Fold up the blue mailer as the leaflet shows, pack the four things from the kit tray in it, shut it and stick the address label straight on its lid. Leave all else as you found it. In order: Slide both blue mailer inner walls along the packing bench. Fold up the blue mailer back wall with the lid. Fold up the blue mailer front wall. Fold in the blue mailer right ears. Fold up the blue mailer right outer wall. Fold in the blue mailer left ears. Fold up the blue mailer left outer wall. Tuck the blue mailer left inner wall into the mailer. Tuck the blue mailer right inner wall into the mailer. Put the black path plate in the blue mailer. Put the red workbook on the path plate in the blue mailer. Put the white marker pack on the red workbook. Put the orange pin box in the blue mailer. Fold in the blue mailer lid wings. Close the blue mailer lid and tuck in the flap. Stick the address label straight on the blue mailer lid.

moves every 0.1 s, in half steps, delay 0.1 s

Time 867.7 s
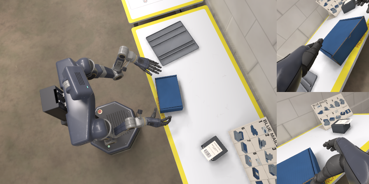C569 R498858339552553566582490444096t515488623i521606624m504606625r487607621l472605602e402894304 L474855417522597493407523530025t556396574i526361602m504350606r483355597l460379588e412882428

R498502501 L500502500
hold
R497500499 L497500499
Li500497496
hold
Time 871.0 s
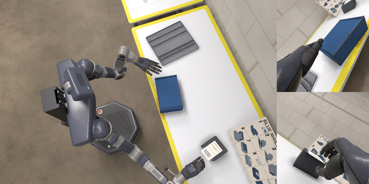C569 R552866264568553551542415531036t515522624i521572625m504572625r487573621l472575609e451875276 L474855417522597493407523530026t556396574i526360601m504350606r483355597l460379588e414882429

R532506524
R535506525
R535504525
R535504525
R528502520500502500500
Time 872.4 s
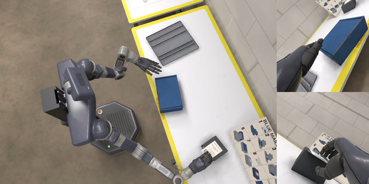C569 R564869272568553550543415531036t515522624i521572625m504572625r487573621l472575609e457871278 L474855417522597493407523530026t556396574i526360601m504350606r483355597l460379588e414882429

R496496502
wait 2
Rt500503500i500497500m500497500r500497500l500496500
Rt500504500i500495500m500495500r500495500l500495500
Rt500504500i500495500m500495500r500495500l500495500
Rt500504500i500495500m500495500r500495500l500495500
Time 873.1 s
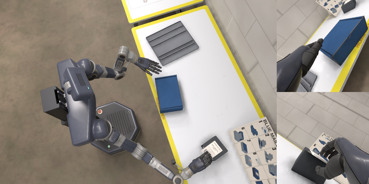C569 R564868272568553550543415531031t515524624i521569625m504570625r487570621l472572609e457871278 L474855417522597493407523530026t556396574i526360601m504350606r483355597l460379588e414882429

Rt500504500i500495500m500495500r500495500l500495500
Rt500504500i500495500m500495500r500495500l500495500
Rt500504500i500495500m500495500r500495500l500495500
Rt500504500i500495500m500495500r500495500l500495500
Rt500504500i500495500m500495500r500495500l500495500
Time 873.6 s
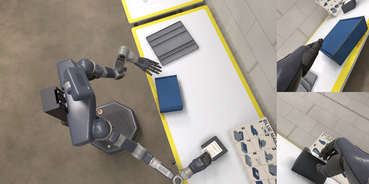C569 R564868272568553550543415531017t515530624i521562625m504562625r487562622l472564609e457871278 L474855417522597493407523530026t556396574i526360601m504350606r483355597l460379588e414882429

Rt500504500i500494500m500495500r500495500l500495500
Rt499504500i500499500m500499500r500495500l500495500
Rt499504500m500500499r500495500l501495500
Rt500504500r500495500l501495500
Rt500505500r500499500
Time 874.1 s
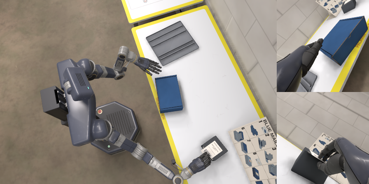C569 R564868272569553550543415531007t515536624i521558626m504558626r487555622l472556609e457871278 L474855417522597493407523530026t556396574i526360601m504350606r483355597l460379588e414882429

Rt500505500r500500499
Rt500505500
Rt501504498i500495499m500499500r501498499l500501500
Rt501510496i499492497m500497499
Rt502515493i499489496m500495498r501497499
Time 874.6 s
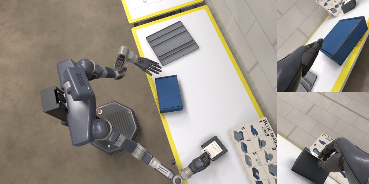C569 R564868272569553550543415531002t515541624i521558626m504558625r487556622l473553609e457871278 L474855417522597493407523530026t556396574i526360601m504350606r483355597l460379588e414882429

Rr500497499l500501500
Rm500495498
Rt501511496r500496498
hold
Rm501495498l500499500
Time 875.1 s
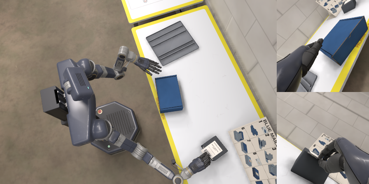C569 R564868272569552550542415531000t515543623i521557625m504558625r487555622l473554609e457871278 L474855417522597493407523530026t556396574i526360601m504350606r483355597l460379588e414882429

R488494495
R479482488
R471474481
R463466476
R465450479502500495500t502512495i500491497r501499500
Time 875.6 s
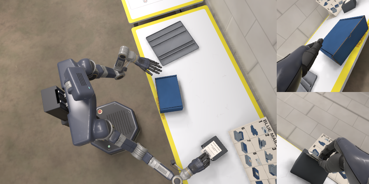C569 R561865270568553550543415531000t515544623i521555625m505556624r487553621l473553609e456872278 L474855417522597493407523530026t556396574i526360601m504350606r483355597l460379588e414883429

R470434484506500490500
R469426482510500488500
R466424481510500488500e496498487
R465422479509500487500
R468426480509498487500
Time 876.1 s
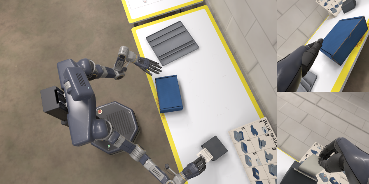C569 R552848264573544553536410526000t515544623i522554625m505556624r488553621l473553609e454873276 L474855417522597493407523530026t556396574i526360601m504350606r483355597l460379588e414882429

R479452488
hold
hold
hold
R477498545502508499500t503511496m500495498 L505498506499506503500
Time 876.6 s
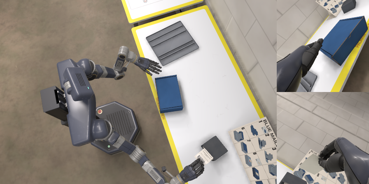C569 R548837262574538555530407522000t515544623i522554625m505556624r488553621l473553609e454872274 L474855417522597493407523530026t556396574i526360601m504350606r483355597l460379588e414882429

R455500589504514498500 L514496511497514504500
R446500607503516496500 L518496514497518504500e511482523
R447498604503516496500 L518498514498518505500e507480532
R448498602503514496500 L517498512498518505500e504478536
R447500600501514497500 L518496509497518504500e502478537
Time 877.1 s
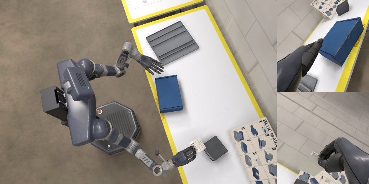C569 R538838283581536546532407516000t515544623i522554625m505555624r488553621l473553609e441887291 L478855420517598490411520541026t556396574i526360601m504350606r483355597l460379588e416879434

R448500602502514499500 L519496511497516504500e504476536
R448498602504514498500 L519496511498516505500e504474536
R449500601503516496500 L517498512498516505500e503472534
R450500598503514496500 L516498510497516504500e502474530
R457498581501512497500 L515496508497514504500e503476525
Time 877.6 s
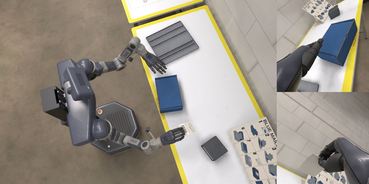C569 R525838310588533534532406510000t515544623i522554625m505555624r488553621l473553609e417896304 L483854422509599486418516555026t556396574i526360601m504350606r483355597l460379588e417872444

R465500564502510499500 L512496507499512503500e503478521
R470502557502508499500 L511498504499510503500e503482519
R474500551502508499500 L509498505499508503500e503484514
R477498545502506499500 L507498505498508501500
R479498539499506498500 L505498502500506500500
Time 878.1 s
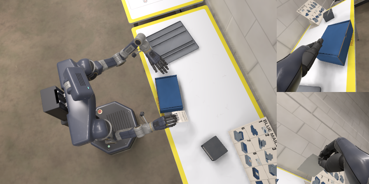C569 R515838330591532526532405504000t515544623i522554625m505555624r488553621l473553609e401896305 L487854424504598483425514565026t556396574i526360601m504350606r483355597l460379588e419865451

R480500537500506500500 L505498502501506502500
R480502537502506499500 L505498502499506503500
R481500538502506499500 L506498504498506501500
R479500544500506500500 L508498503498508501500
R476500545500508500500 L508498503499508503500
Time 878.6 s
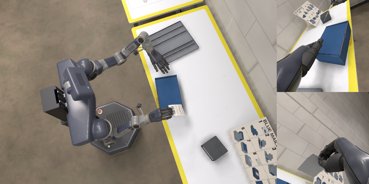C569 R510838340593531521531405502000t515544623i522554625m505555624r488553621l473553609e399896304 L489854425502598482428514569026t556396574i526360601m504350606r483355597l460379588e420863451

R474500546501508497500 L508498503501508502500
R473502554501508497500 L509498505501510502500e507476514
R473508576502510499500 L512496507499514503500e508466521
R471514595502510499500 L518496509498516505500e517462512
R478526600 L521498510498516505500
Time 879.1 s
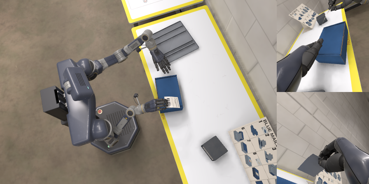C569 R503839357594530514531405499000t515544623i522554625m505555624r488553621l473553609e405897302 L492853427497598482436512576026t556396574i526360601m504350606r483355597l460379588e423857453

R487530587502502499500 L517498507497514504500
R494516547 L506496504499508503500
L499496498
R496500497498500501500
R498500496
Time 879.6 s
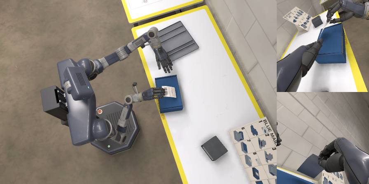C569 R500844374595529512530405497000t515544623i522554625m505555624r488553621l473553609e417896306 L496853429491598481443511582026t556396574i526360601m504350606r483355597l460379588e427851454

hold
hold
hold
R500500496
hold
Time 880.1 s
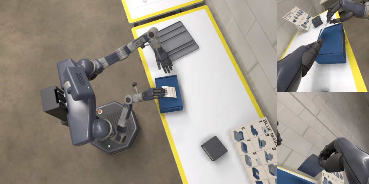C569 R500845374595529511530405498000t515544623i522554625m505555624r488553621l473553609e417896306 L496853429492598481443511581026t556396574i526360601m504350606r483355597l460379588e427851453

hold
R501502497
R508514498
R515526499
R509526500 L508502489500504500500
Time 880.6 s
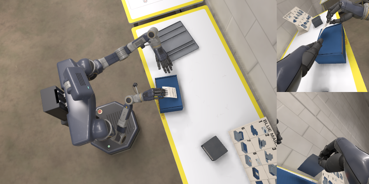C569 R501846374595529511530405498000t515544623i522554625m505555624r488553621l473553609e417896306 L496853429492598481443511581026t556396574i526360601m504350606r483355597l460379588e427851453

R500522500 L516506479500510500500
R492520497 L518508473500512500500
R489518496 L517508476499510498500
R489516496 L517508476501510497500
R490516498 L517510476502510499500
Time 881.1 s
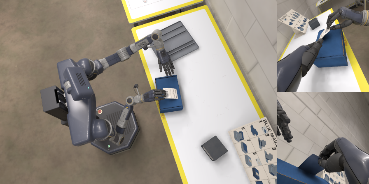C569 R502853374595529511530405498000t515544623i522554625m505555624r488553621l473553609e413897304 L500855424490598481449512586026t556396574i526360601m504350606r483355597l460379588e431849450

R490518498 L517510476500510500500
R490518498 L517508476500510500500
R492518497t503511496i499491497 L517506476500510500500
R492518497 L516506479500508500500
R495510498 L509504487
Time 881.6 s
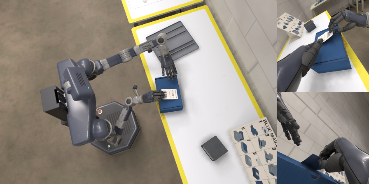C569 R499858374595529511530405498000t515544623i522554625m505555624r488553621l473553609e409897303 L505858418488598482458511590026t556396574i526360601m504350606r483355597l460379588e436845446

L502500495502502499500
hold
hold
R499500498500498500500 L502508472
R499500498500496500500 L507514445
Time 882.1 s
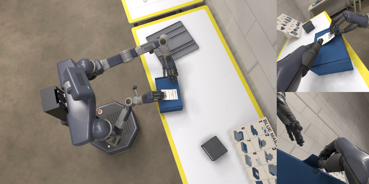C569 R499859374595529511530405498000t515543623i522554625m505555624r488553621l473553609e408897302 L506858416488598483461511591026t556396574i526360601m504350606r483355597l460379588e437844444

R498498496502496499500 L507516437
R498498496502496499500 L508516440
R499500498500498500500 L507520454
L503522470
L502528481
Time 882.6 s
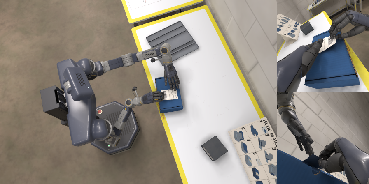C569 R499859373595529514530405498000t515543623i522554625m505555624r488553621l473553609e406897302 L509863401488598484461510591026t556396574i526360601m504350606r483355597l460379588e439849438

L501530488
L498524496
L497518499
L497514499
L497514499m500497496
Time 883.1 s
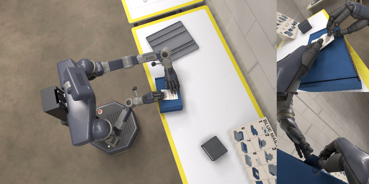C569 R499859374595529514530405498000t515543624i522554625m505555624r488553621l473553609e406897302 L509871399488598483461511591027t556396574i526360601m505349605r483355597l460379588e438853436

L497510499500500500500m499498496
hold
L499504498m498499497
L499504498m498499497
Lm498499497r499501501
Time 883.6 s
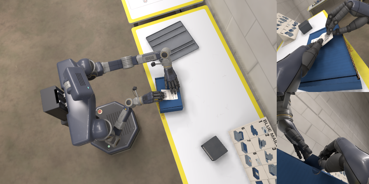C569 R499859374595529514530405498000t515543624i522554625m505555624r488553621l473553609e406897302 L509872399489598482461513591028t556396574i526360601m505347603r483355597l460379588e437854437

Lm498499497
R497498499t504512495i499491496l500499500 Lm498499496r499501502l500501500
Lm497499495
Ll500497496
R497498499 Lm499500499l499496495
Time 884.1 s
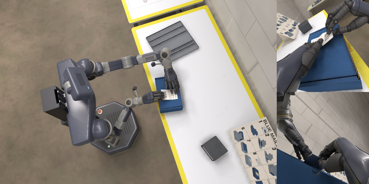C569 R499859374595529514530405498000t516543623i522553625m505555624r488553621l473552609e406897302 L509872399489598482461513591028t556396574i526360601m503346599r482354597l461381590e437854437

Lm501498499r500503503l499496494
Lm502498500l499497496
Rt502506498i499495498m500498499 Lm501500502r499502502l500501501
R499498498t500499500i500499500m500499500 Lm501503504r499502502l500498498
R499496498t500498500i500502500m500502500r500502500l500502500 Lm500503504r499503503
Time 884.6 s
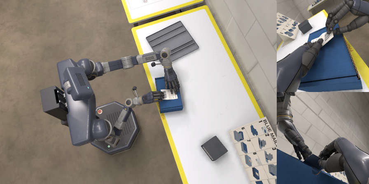C569 R499859374595529514530405498000t516542624i522554625m505555624r488553621l473552609e406897302 L509872399489598482461513591029t556396574i526360601m504345599r483354596l461380589e437854436

R499494498t500497500i500503500m500503500r500503500l500503500 Lm500501502
Rt500497500i500504500m500505500r500505500l500505500 Lm500501502l500500499
R497496499t500491500i500508500m500508500r500509500l500512500 Lm500502503l500500499
R497494499t499486500i500509500m500508500r500510501l500510500 Lr499503504
Rt499486500m500505501r499508501l500508500 Lm500502502
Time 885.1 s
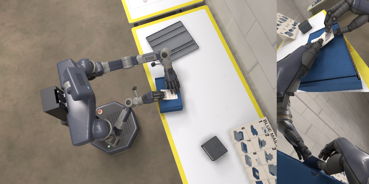C569 R499858374595529514530405498011t516535624i522560625m504562624r488560621l472562609e406897302 L509872398489598482461513591029t556396574i526359601m504345601r483355596l460378586e437854436

R492496497t499489500i500504500l500505500 Lm500503503
R482498495m500501501
R471498496i499501500r500501500
R467500496 Lr497502502
R467502496t499499500
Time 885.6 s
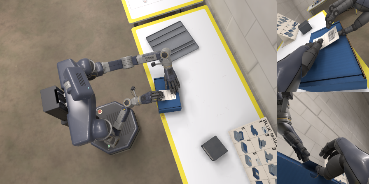C569 R495857373595529514530404498027t515524624i521566625m504566625r487567622l472568609e405897301 L509872398490598482461513591028t556396574i526359601m505347602r484355597l460377585e437854436

R469502495 Lm498502502r497502502
R470504497t500500501 Lr500500499
R470504497 Lm496503503r501499498
R474504497t500499501 Li500501500
R486502498t500499500 Li500497496m497503503
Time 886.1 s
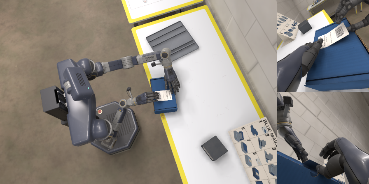C569 R487858372595529514530405498025t515526625i521566625m504566625r487567622l472568609e398896298 L509872399489598482461512591027t556396574i527360601m503348603r482356598l460377585e437854436

Lm500499500r501499500
Li499496494m501498498
hold
R497498499 L496488500i499497495m501499499e502490508
R497496499 L490470498i500497495
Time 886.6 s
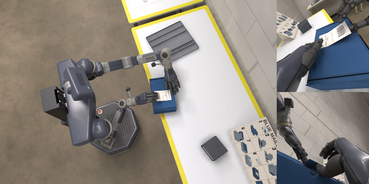C569 R487858372595529514530405498024t515527624i521566625m504566625r487567622l472568609e398896298 L509872399488598483461511591028t556396574i526358599m504347602r483355598l460377585e437854436

R497492499 L480468496i500500499
R497490499t499499501 L463482494500502500500i500501500
R499490498t500501500 L456500493500504500500i500501500
R500490500t500502500 L459512493i501497495
R500492500 L471516494
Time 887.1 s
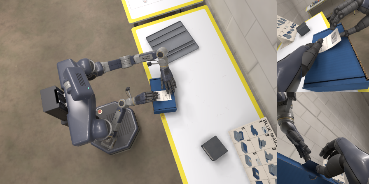C569 R487856372595529514530405498025t515526625i521566625m504566625r487567622l472568609e399896298 L501868397489598483462511592027t556396574i526361603m504346602r483355598l460377585e434856439

R499496498 L485516496
L495516498501502502500
L500514500i500501500
R492500497 L499510498i500497496
R480500496 L499508498
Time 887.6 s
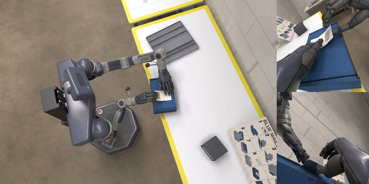C569 R487855372595529514530405498024t515527625i521566625m504566625r487567622l472568609e400896299 L499872397488598483463512592028t556396574i526361602m505345600r483354596l460377585e431861439

R471500496e477496494 L499506498501500502500r499502501
R469500495e477496494 Lm499502502r498502502
R476498496 Li500501500r498502502
R488498499 Li501497496
Lm499503503r498503503
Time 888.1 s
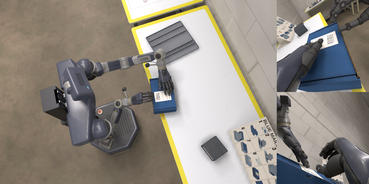C569 R480855372595529514530405498024t515527625i521566625m504566625r487567622l472568609e395895297 L499872397489598482463513592028t556396574i526361602m505345600r483354596l460377585e431861439

hold
R499500498 Li500497496m499503504r498503503
R484506495497500499500 Li500501500m499503504
R458516487493502499500 Li500498497r498503504
R452532484490504498500 Li500497496m499504504
R471554486 Li500496494
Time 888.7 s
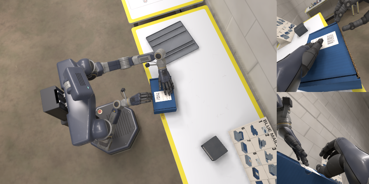C569 R475858370595529512529404502024t515527625i521566625m504566625r487567622l472568609e388893293 L499872397489598482463513592028t556396574i526360602m504346601r482354596l460377585e431861439

R493568490
R508568494 Lr499503504
R512552496 L498500501i500501500m500504504
R510524497 L498488501i501497496r498503503
R506504499 L499478498504498503500m500504504r499505505
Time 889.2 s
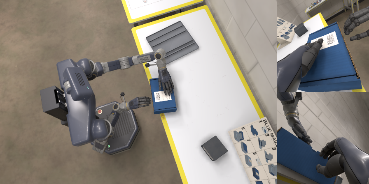C569 R474874368595529511529404503024t515527625i521566625m504566625r487567622l472568609e384891290 L499871397489598482463513592027t556396574i526361602m504348602r482355598l460377585e432860439

R505498502 L499472498m500501502r499504504
R512498501 L504476500i500497496m500498498r501498498
R523498502 L519488502m500497497r501496496
R530500503 L530496503i500501500
R533500504 L533498504i500497496r501499498
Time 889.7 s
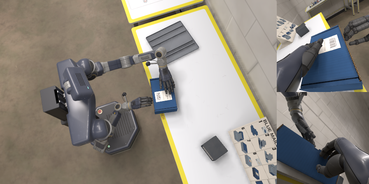C569 R478874368595529511529404503024t515527625i521566625m504566625r487567622l472568609e386892291 L501867397488598483462511592027t556396574i526359600m504348603r482357599l460377585e434857439

R532500502 L532498502m500499499
R532500502i501501501 L530498503
R531500505 L530498503
R532498502 L531496505
R525498501 L523496502i500501500
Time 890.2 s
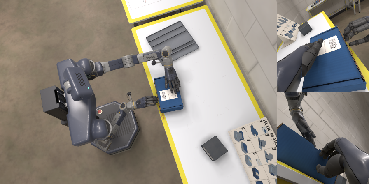C569 R487874369595529511529404503024t515527625i521566626m504566625r487567622l472568609e391894295 L510866398488598483462511592028t556396574i526359600m504347602r483356598l460377585e440849436

L509498500i501498497
hold
hold
hold
R499502498500496500500i499500500 L496510488500490500500i500497496
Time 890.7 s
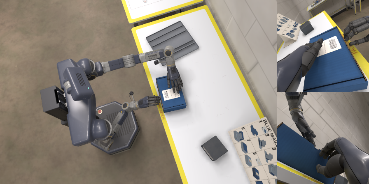C569 R491874369595529511529404503024t515527625i522567626m504566625r487567622l472568609e393895296 L514866399488598483462511592028t556396574i527360601m504347602r483356598l460377585e442846435

R501504497500490500500 L493520477500484500500
R500504496500488500500 L493526481500488500500
R500506496500490500500 L492526488500494500500
R499504498500494500500 L478518491e481526512
L461510493r500501501
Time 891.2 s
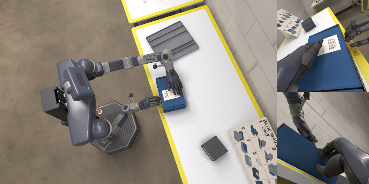C569 R491875369594529519529404505024t515527625i521567626m504566625r487567622l472568609e389894294 L512872395490598482454512588028t556396574i526360601m504346601r482354596l460377585e437855436

L451506491501502502500m501502502r500501502
R499498498 L450504489501504502500r501501502
L450504489m501503503r501502503
L453506490504504503500m501503503
L453506490504504503500r501503503
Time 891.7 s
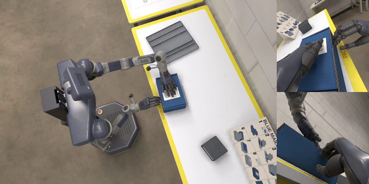C569 R491875369594529519529404506024t515527625i521567626m504566625r487567622l472568609e389894294 L501872393491598481455513588028t556396574i526360601m504346600r482353595l460377585e431862438

L456502493502504504500m501503504
L483482506r501504505
L517466521m501503504
L544472530501500502500m500500501r500501501
L557488539500498500500m499499499r500499499
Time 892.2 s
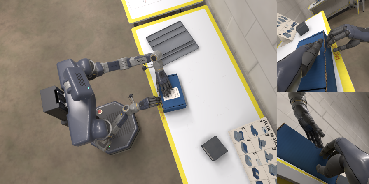C569 R491875369594529519529404506024t515527625i521567626m504566625r487567622l472568609e389894294 L496869394489598482456512589027t556396574i526360601m505348604r483356599l460377585e430863440

L560494544502496499500m499499498r499498498
Ri501500499 L556498541502496499500m500498497
L535518525m500497496
L508534507i500501500m500497496
L479526497i500497496
